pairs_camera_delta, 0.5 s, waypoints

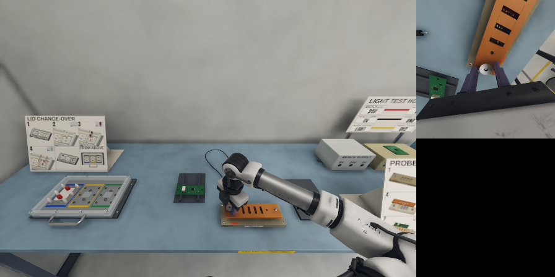R 83 268 574, 0 82 57, 58 46 -67, 35. Base. Camera 608, 0 -82 -57

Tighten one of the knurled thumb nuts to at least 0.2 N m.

position x=+0 y=+0 z=+0 rotation rx=+0.1 ry=-52.8 rz=-36.6
